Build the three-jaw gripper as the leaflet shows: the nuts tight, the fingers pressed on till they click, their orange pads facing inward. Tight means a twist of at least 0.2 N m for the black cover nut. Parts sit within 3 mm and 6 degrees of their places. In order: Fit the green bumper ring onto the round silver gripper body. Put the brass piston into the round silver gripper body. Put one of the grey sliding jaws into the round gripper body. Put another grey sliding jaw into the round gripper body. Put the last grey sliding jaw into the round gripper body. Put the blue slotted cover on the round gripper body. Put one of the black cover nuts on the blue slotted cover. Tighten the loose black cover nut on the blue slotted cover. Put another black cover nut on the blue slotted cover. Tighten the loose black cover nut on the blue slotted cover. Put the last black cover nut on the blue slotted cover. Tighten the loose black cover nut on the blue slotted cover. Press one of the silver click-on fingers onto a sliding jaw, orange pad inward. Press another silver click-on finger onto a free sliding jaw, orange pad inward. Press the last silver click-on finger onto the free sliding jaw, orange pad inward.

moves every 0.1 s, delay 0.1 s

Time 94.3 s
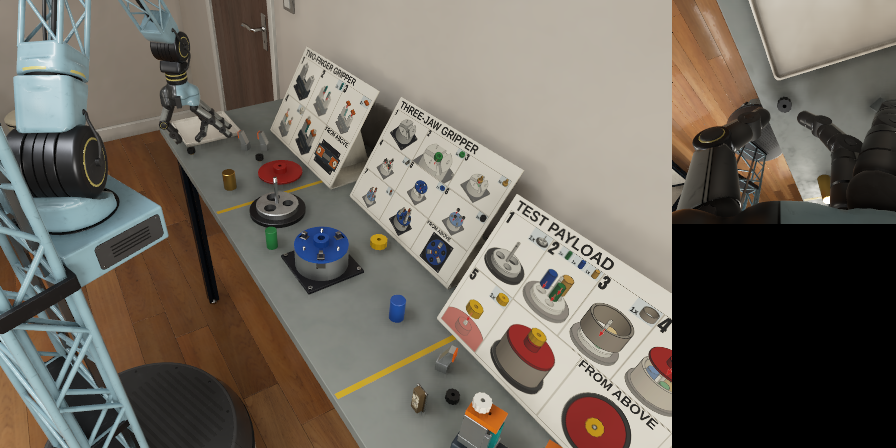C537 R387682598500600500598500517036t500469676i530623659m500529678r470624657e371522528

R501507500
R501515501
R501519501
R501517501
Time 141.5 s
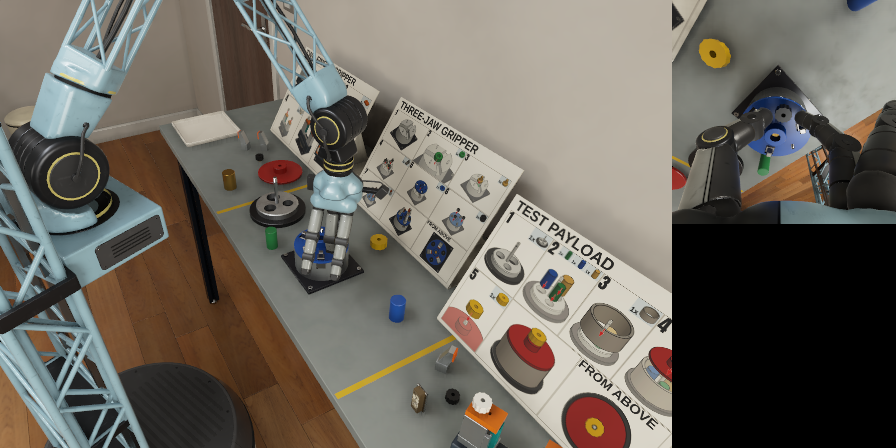C537 R503673461500600500472500404029t500472676i530625657m500525678r470625657e432521499

R500507500t500503500m500498500
Rt500506500m500495500
R500502500m500495500
Rt500506500m500495500
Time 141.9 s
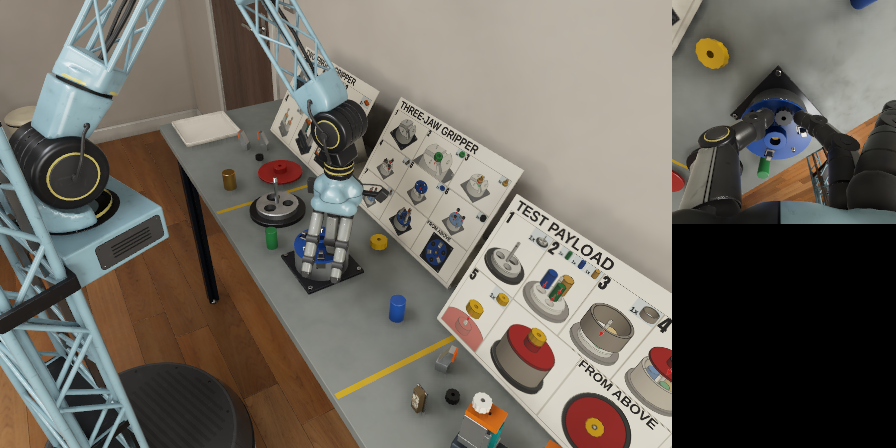C537 R503675461500600500472500404023t500476676i530625657m500522678r470625657e434522499

Rt500501500m500495500
Rt500506498m500492497r500499501
Rt500518492i500496503m500475488r500494505
Rt500529486i500493506m500461478r500493506
R500500500t500531485i500493506m500457475r500492506
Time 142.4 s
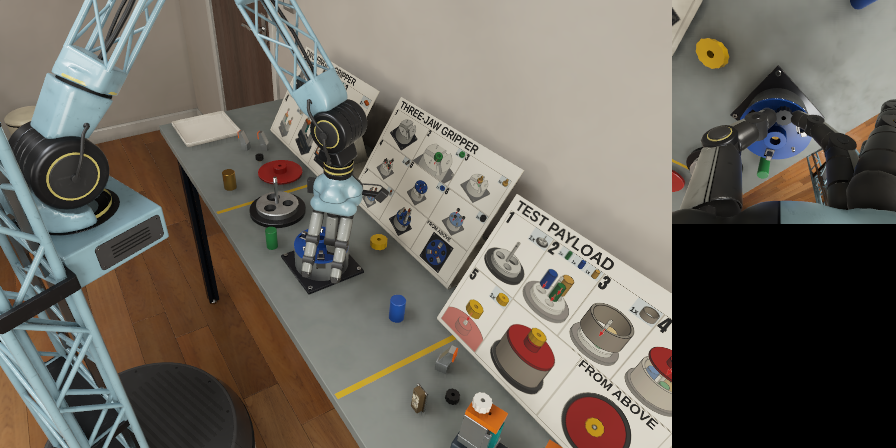C537 R503675461500600500472500404017t500478676i530622659m500519677r470621660e434521499

Ri500492506r500492506
Rt500530485i500492506r500492506
Ri500492506r500492505
Ri500492505r500492505
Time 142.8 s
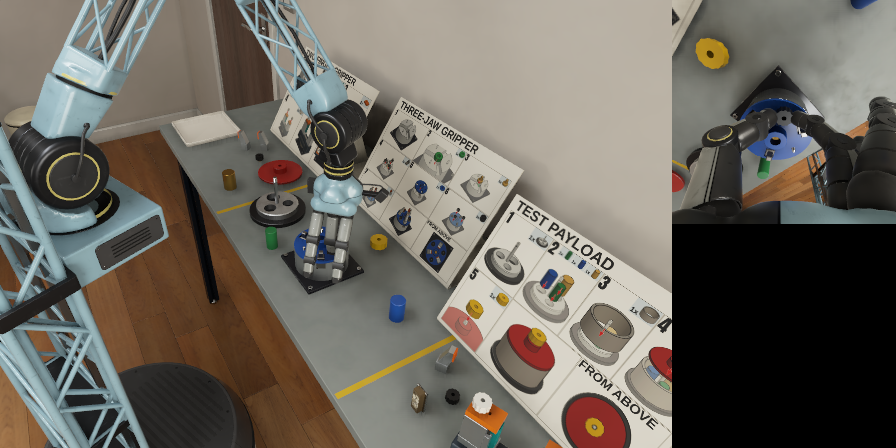C537 R503675461500600500472500404016t500479675i530613667m500519677r470612667e434522499

Ri500493505r500492505
Ri500495503r500492505
Ri500496502r500492505
R500498499i500499500r500494503
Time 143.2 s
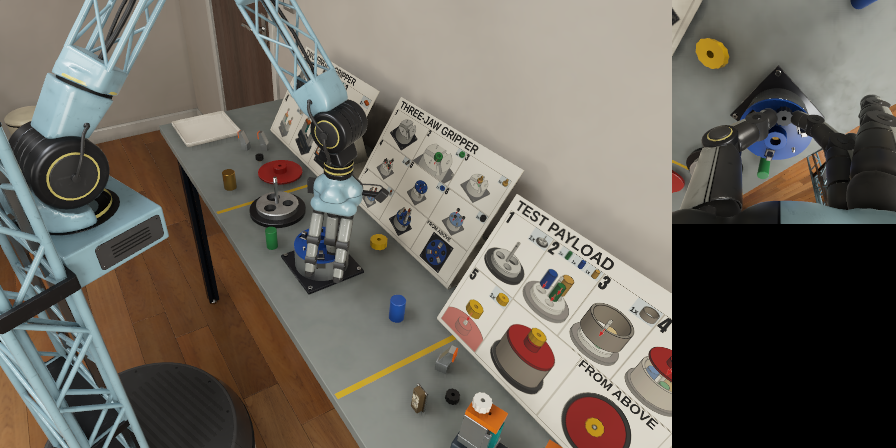C537 R503675461500600500472500404016t500479675i530605672m500519677r470602673e434522499

Ri500498501
Ri500496502
Rr500498501
hold
R500498499500506500500i500497501r500498501
R499499499500517500500e499506513
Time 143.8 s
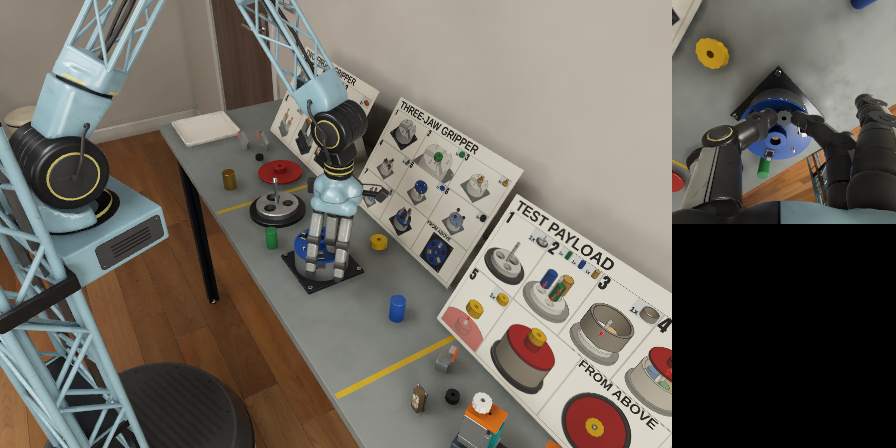C537 R503675461500600500472500404016t500479675i530600674m500518677r470596676e434522499

R499499500500520500500i500497501
R500498499500512500500i500497501r500499500
hold
hold
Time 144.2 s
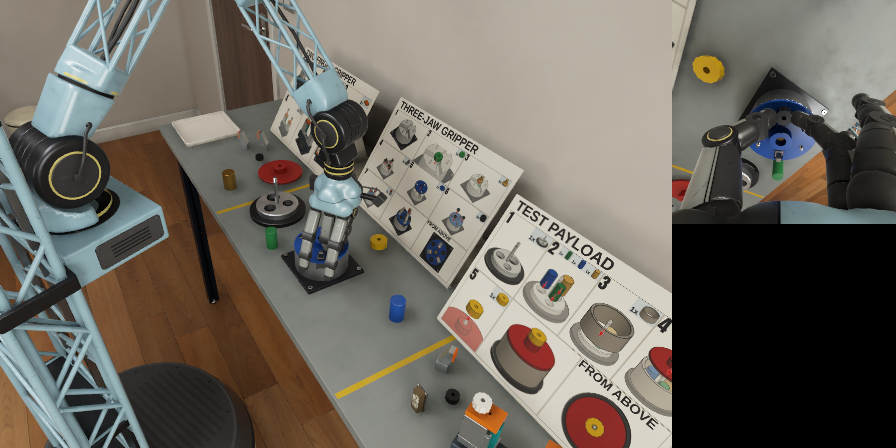C537 R503675461500600500454500411016t500479675i530596676m500518677r470595676e433524503

R499499499500507500500
R499499499500513500500
R499498499500511500500
hold
